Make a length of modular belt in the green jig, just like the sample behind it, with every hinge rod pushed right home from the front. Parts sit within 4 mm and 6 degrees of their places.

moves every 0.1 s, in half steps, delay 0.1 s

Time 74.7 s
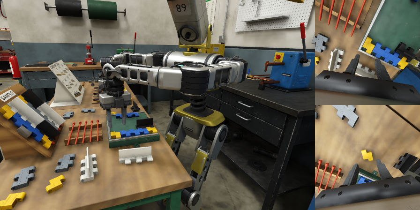C519 R434579488500600500549500587051e446524560 L462577408500600500583500556046e527523379

L522502479500466500500
L522500479500468500500
L520500480501468498500
L518498480501468498500
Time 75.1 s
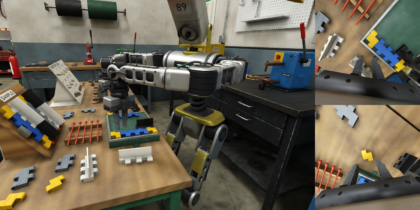C519 R434579489500600500549500587051e446523560 L466577403500600500566500575024e532522375

L517500477500468500500
L518500475500468500500
L519500478500468500500
L520500480500466500500
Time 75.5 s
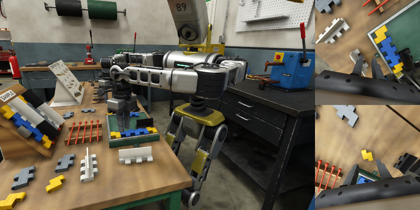C519 R434579488500600500549500587051e446523560 L471577398500600500542500591024e538523370

L520500480500466500500
L521500479500468500500e523494484
L521500479500468500500
L520500476500468500500
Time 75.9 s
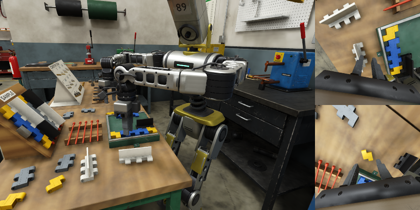C519 R434579488500600500549500587051e446523560 L475577393500600500517500599024e543522367

L517498477501468498500
L517498477501468498500
L519500478500468500500
L521504479500468500500
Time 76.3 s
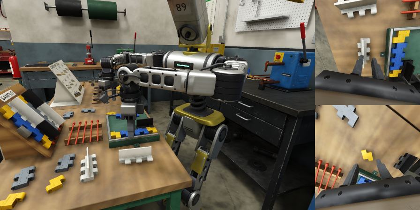C519 R434579488500600500549500587051e446523560 L479576389500600500495500600024e546523365

L516516485500474500500
L511528490500482500500
L506528496
L503524499500498500500
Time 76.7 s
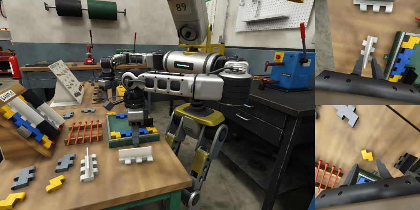C519 R434579488500600500549500587051e446523560 L482581386500600500478500598024e550525363

L502520501
L503518499
L500514500
L497512501
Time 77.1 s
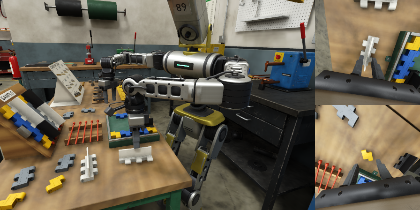C519 R434579488500600500549500587051e446523560 L482585386500600500478500597024e551527363

L497508501
L500506500e500498500
hold
hold
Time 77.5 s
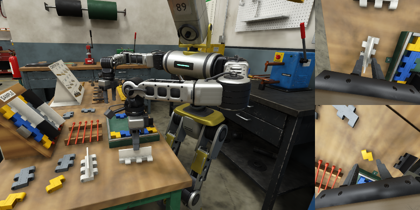C519 R434579488500600500549500587051e446523560 L482587386500600500478500597024e551528363

hold
L500502500
L498504499
L498506499
L500508500
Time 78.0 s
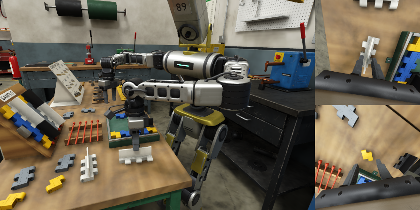C519 R434579488500600500549500587051e446523560 L482587386500600500478500597024e550528364

L500510500
L498510499
L497510501
L499512502
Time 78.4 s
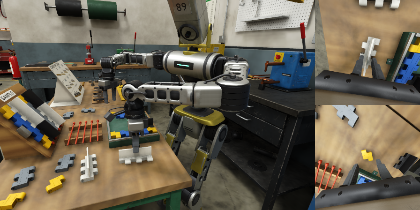C519 R434579488500600500549500587051e446523560 L482589386500600500478500597024e550529364

L500512500
L500512500
L500512500
L500512500
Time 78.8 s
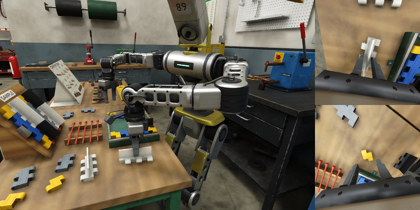C519 R434579488500600500549500587051e446523560 L482592386500600500478500597024e550530364

L500510500
L499510502
L499510502
L497508501
